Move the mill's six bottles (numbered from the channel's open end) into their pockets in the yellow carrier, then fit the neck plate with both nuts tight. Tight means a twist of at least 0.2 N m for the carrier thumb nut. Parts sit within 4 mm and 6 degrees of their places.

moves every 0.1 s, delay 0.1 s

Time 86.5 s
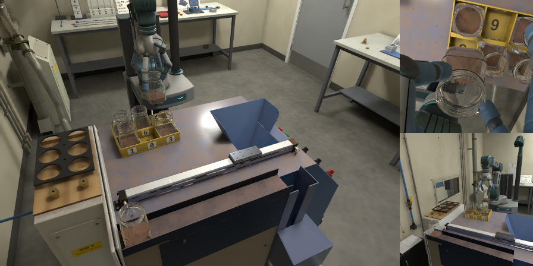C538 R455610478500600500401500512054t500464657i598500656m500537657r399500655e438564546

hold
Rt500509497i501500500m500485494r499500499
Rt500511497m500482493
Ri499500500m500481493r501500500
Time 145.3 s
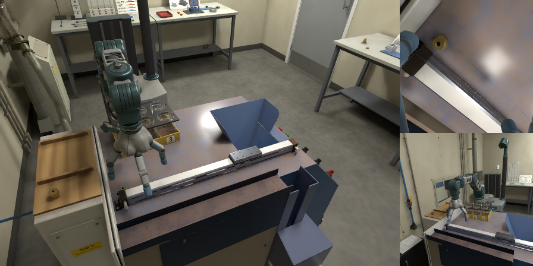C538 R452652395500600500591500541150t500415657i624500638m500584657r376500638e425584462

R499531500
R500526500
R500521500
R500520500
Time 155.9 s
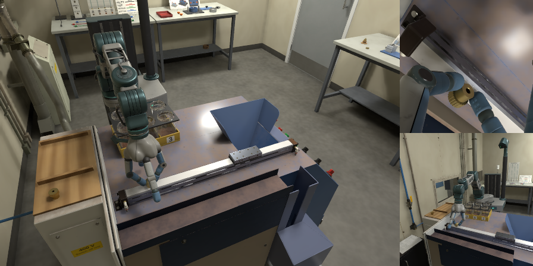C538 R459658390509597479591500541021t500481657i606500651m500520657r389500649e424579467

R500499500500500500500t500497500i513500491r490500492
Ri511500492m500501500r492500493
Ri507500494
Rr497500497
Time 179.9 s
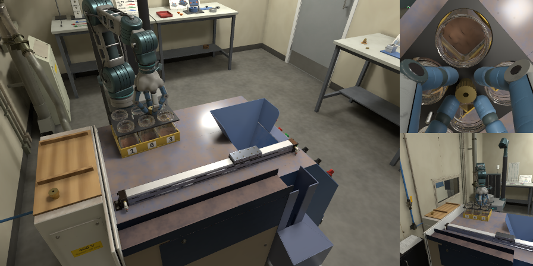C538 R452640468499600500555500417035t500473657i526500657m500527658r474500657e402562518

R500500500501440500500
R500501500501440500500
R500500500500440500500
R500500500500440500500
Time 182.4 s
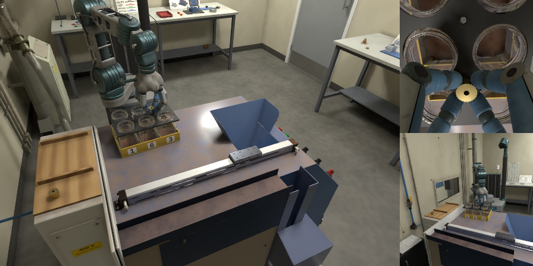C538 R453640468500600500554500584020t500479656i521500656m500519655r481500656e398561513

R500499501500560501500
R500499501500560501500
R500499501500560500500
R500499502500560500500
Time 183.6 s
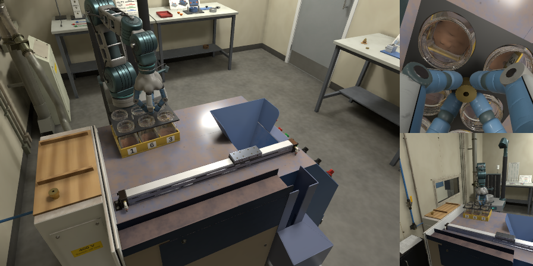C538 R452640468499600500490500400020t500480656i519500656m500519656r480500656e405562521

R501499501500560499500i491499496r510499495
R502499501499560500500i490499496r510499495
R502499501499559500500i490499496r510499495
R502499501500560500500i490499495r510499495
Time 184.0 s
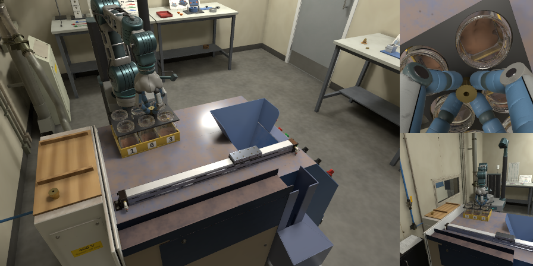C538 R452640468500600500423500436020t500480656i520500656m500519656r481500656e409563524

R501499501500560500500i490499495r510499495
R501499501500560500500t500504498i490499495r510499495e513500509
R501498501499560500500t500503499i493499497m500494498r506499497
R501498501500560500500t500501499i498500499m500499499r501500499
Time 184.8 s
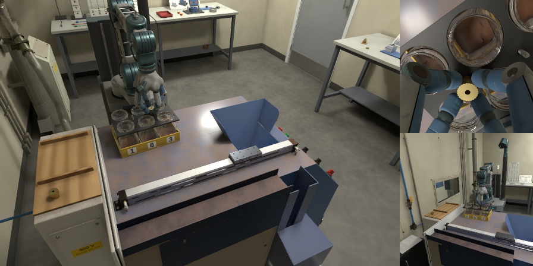C538 R453640468500600500437500578024t500479656i523500657m500522656r480500656e421563532

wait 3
Ri498500499
hold
hold
R499499500500475500500t500499500i500500499m500502500r498500500
R499499500500451500500
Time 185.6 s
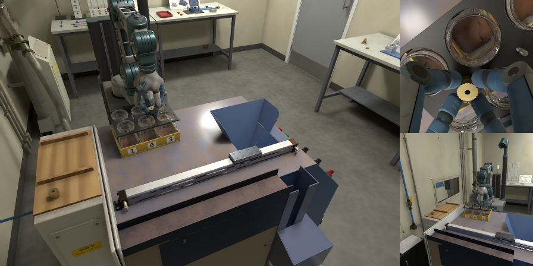C538 R453640468499600500438500579024t500479656i522500657m500522656r479500656e421563532

R500500500500441500500t500499500m500501500e481500490
R500500500500440500500
R500500500501440500500i501500501
R500500500501440500500
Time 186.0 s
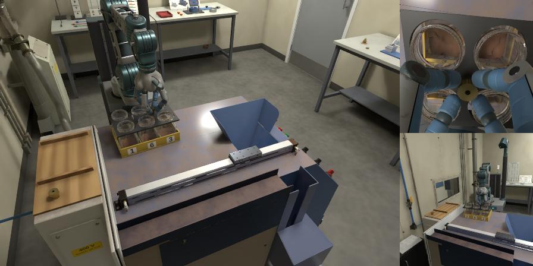C538 R452640468499600499401499511027t500478656i522500656m500523656r477500656e414563528

R500500500501440499500t500499500i502500500r499500500
R499500500500440499500t500497501i502500501m500502501r497500501
R499500500500440500500i502500501
R500500500500440500500i502500501m500502501
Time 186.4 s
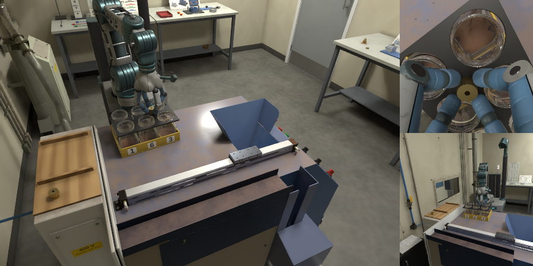C538 R452640468500600500429500430028t500476656i524500656m500524656r476500656e408563524

R501500500501440500500t500498501m500502501r498500501
R500500500501440500500i501500500
R500500500500440500500i501500500
R500500500500440500500
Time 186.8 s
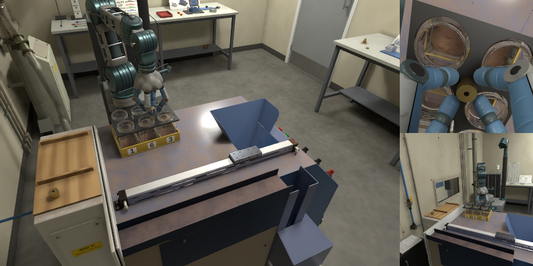C538 R452640468500600500509500400033t500474657i526500657m500526657r474500657e404562520

R500500500500440500500
R500500499500440500500
R500500500500440500500
R500500500501440500500m500501500
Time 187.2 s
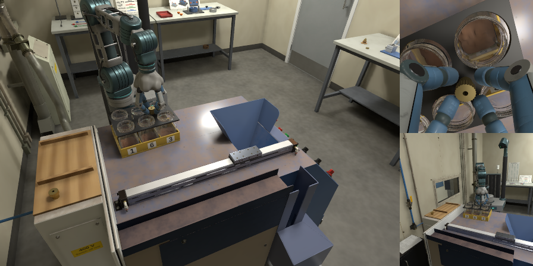C538 R452640468500600500583500444033t500474657i526500657m500526657r474500657e401562517

R500500500501440500500
R499500500500440500500
R500500500500440500500
R500500500500441500500
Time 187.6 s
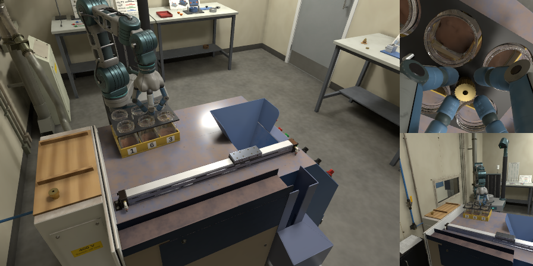C538 R452640468500600500595500530034t500474657i526500657m500527657r474500657e398561514

R500500500500441500500
R500500500500440500500
R500500500500440500500
R500500500500440499500t500506500i495500500m500494500r506500500
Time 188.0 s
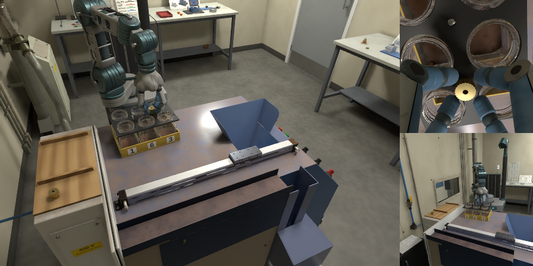C538 R452640468499600500538500593034t500474657i526500657m500527657r474500657e397561512

R500501500500440499500t500512500i489500500m500488500r512500500
R500501500500444500500t500507500i494500500m500494500r506500500
R500501500500464500500t500503498i495500498m500495498r505500498
Rt500505496i491500495m500492495r508500495
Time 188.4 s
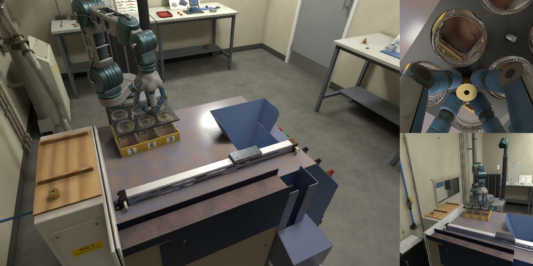C538 R452640468500600500448500586021t500480658i521500658m500520658r480500658e396561510

R500501500500498500500t500507495i487500493m500488493r512500493
Ri489500494m500489494r511500494
Rt500504498i493500497m500494497r506500497
R500499500500514500500
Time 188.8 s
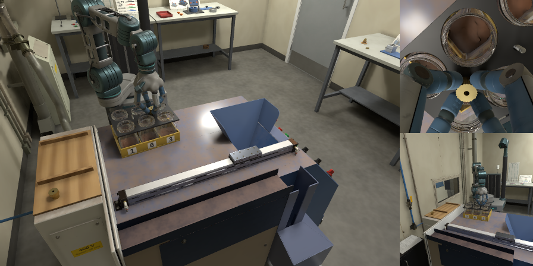C538 R452640468500600500444500583020t500480656i520500657m500519656r481500656e396561510

R500499500500537500500
R500500501500554500500i492500496r507500496
R500500501500559500500t500505498i491500496m500492496r509500496
R500500500500560500500t500506497i489500495m500491495r510500495
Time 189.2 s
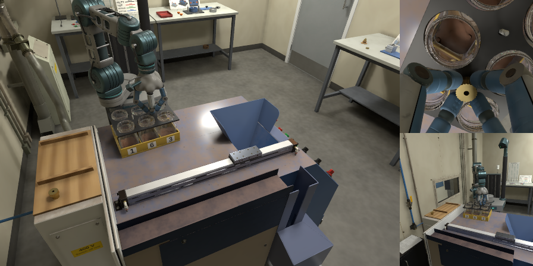C538 R452640468500600500487500599020t500480656i520500657m500519656r481500656e396561511

R500499500500560500500t500507497m500490495e501500501
R500499501500560500500
R500499501500560500500
R500499501500561501500r511499495
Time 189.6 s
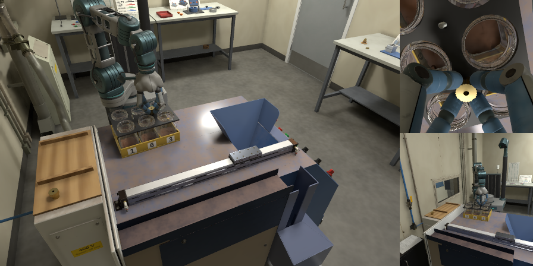C538 R452640468500600500568500573020t500480656i519500656m500519656r481500656e397561512

R500499501500560500500
R500499501500560500500
R500499501500560500500
R500499501500560500500
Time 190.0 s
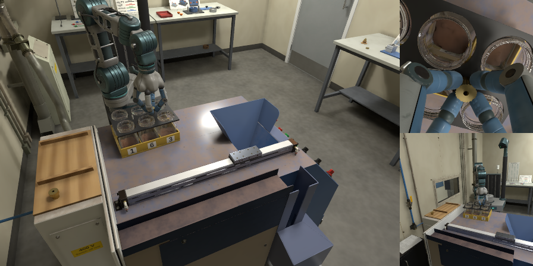C538 R452640468500600500598500482020t500480656i519500656m500519656r481500657e399561515

R500499501500560500500
R500499501500560500500
R501499501500560500500
R501499501500560500500i489499494r511499494e506502506
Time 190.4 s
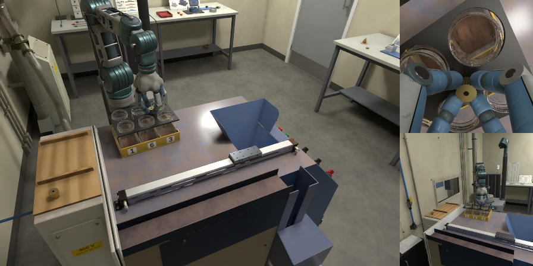C538 R452640468499600500558500418020t500481656i519500656m500519656r481500656e402562517

R501499501500560500500
R501499501500560499500i490499494r511499494
R501499501500560500500i489499495r511499495
R501499501500560500500t500506498i490499495r511499495
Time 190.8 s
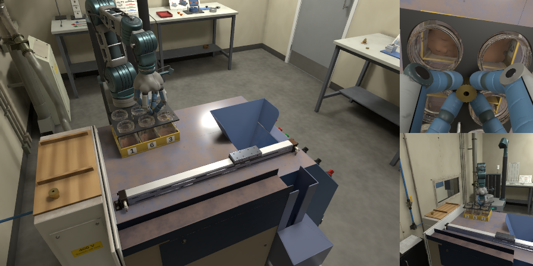C538 R452640468500600500473500404020t500481656i519500656m500519656r481500656e405563521

R501499501499560500500
R501499501499560500500i489499495r511499495
R501499500500560500500
R501499500500560500500e513500509
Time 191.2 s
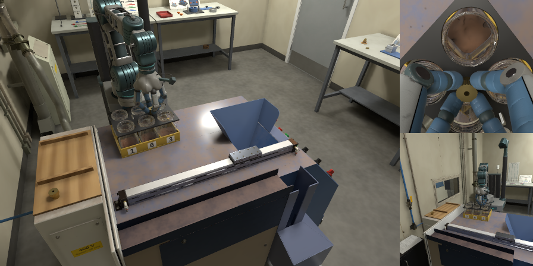C538 R452640468500600500408500460020t500481657i520500656m500519656r481500656e410563525

R501499501499560500500
R501498500499560500500t500503499i494499498m500495498r505499498
R501498500500560500500t500501500i499500500m500501500r499500500
R500498500500547500500t500498500i502500500m500502500r498500500
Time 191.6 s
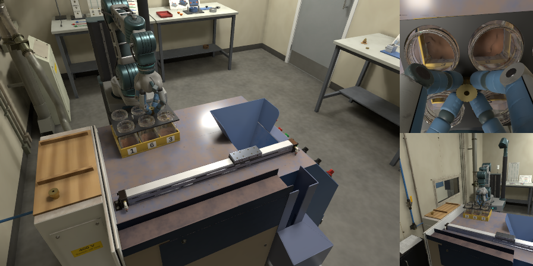C538 R452640468500600500417500556021t500480657i520500657m500520657r481500656e418563531

R500498500500523501500t500497500i502500500m500503500r497500500
R500499500500506501500i502500499
R500500500i501500499m500501500
Rt500499500
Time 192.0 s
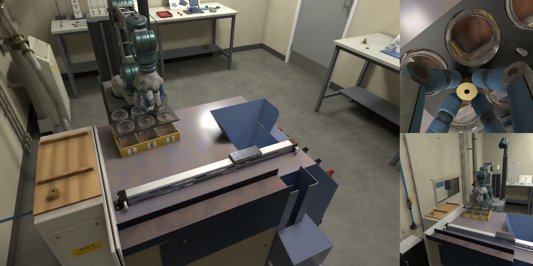C538 R452640468500600500438500579026t500478657i523500657m500523657r478500656e420563531

R500499500500496500500t500497500i502500500m500502500r497500500
R500500500500475500500t500497500i503500501m500503501r496500501e499500500
R500500500500453500500t500497500
R500500500500442500500m500502501
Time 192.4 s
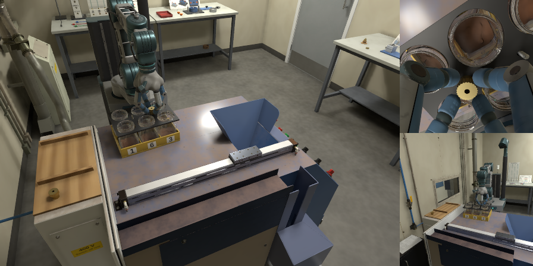C538 R452640468499600500427500569030t500475657i525500656m500524657r476500657e420563531

R499500500501440500500
R499500500501440500500m500501500r499500500
R500500500500440499500
R500500500500440499500r499500500
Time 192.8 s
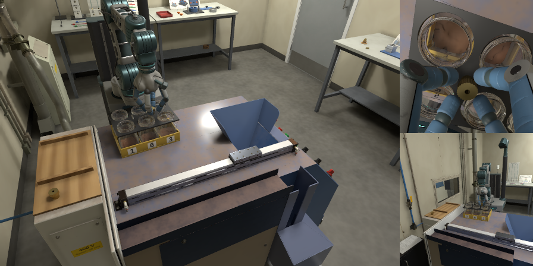C538 R452640468499600500401499489034t500474657i526500657m500526658r474500657e415563528

R500500500500440500500e484499487
R500500499500440500500
R500500499501440500500
R500500500501440500500m500501500
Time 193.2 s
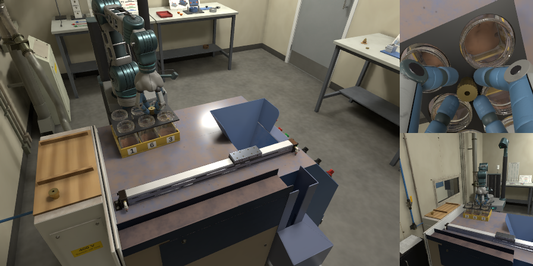C538 R452640468500600500456500410034t500473657i526500657m500526657r473500657e407563522

R500500500500440500500
R500500500500440500500
R500500500500440500500
R500500500501440500500
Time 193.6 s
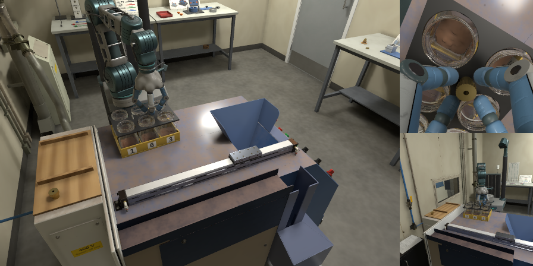C538 R452640468500600500531500405034t500474657i526500657m500527657r473500657e403562520

R500500500501440500500
R500500500500440500500i501500500
R500500500500441500500
R500500500500440500500
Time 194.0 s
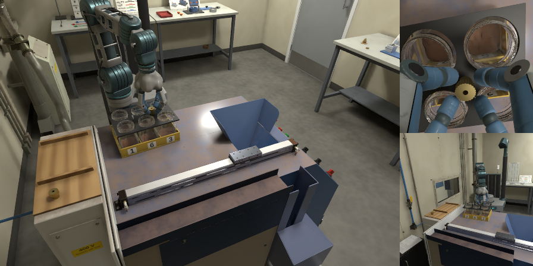C538 R452640468500600500593500464034t500474657i526500657m500526657r474500657e400562516

R500500500500440500500
R500500500500440500500
R500500500500440500500
R500500500500440500500
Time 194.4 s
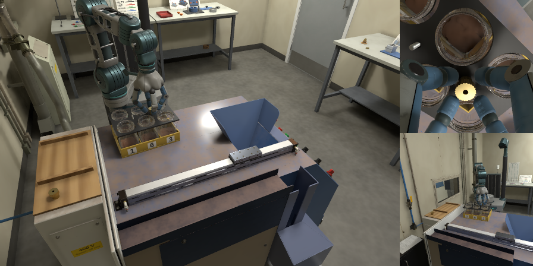C538 R452640468500600500581500559034t500474657i527500657m500527657r474500657e398561513

R500500500500440500500
R500500500500440500500
R500500500500440500500t500505500i495500500m500495500r505500500
R500501500500440500500t500511500i489500500m500489500r511500500
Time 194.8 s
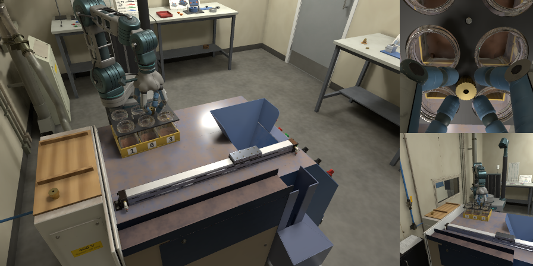C538 R452640468500600500516500599034t500474657i527500657m500526657r474500657e397561512

R500502500500444500500t500511500i489500500m500489500r511500500
R500501500500465500500t500502499i496500498m500496498r504500498
R500501501500487500500t500503496i493500495m500493495r506500495
Rt500507495i488500493m500488493r511500493
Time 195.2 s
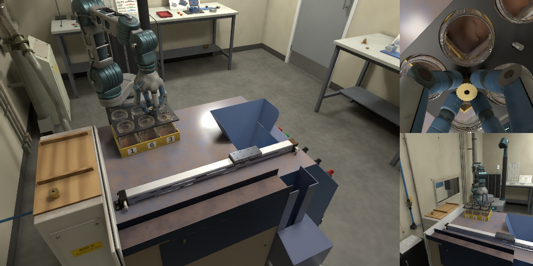C538 R452640468500600500445500584021t500480658i521500658m500520658r481500658e396561511

R500500500t500504498i492500496m500493497r506500497
hold
R500499500500513500500m500494497
R500500500500537500500i493500497
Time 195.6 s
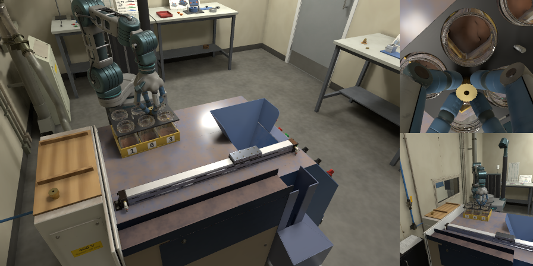C538 R452640468500600500444500583020t500480656i520500657m500519657r481500656e396561511

R500500500500554500500
R500500500500560500500t500506497i491500495m500492496r508500496
R500500500500560500500i489500495m500491496r509500496
R500499500500560500500t500507497m500490495r510499495
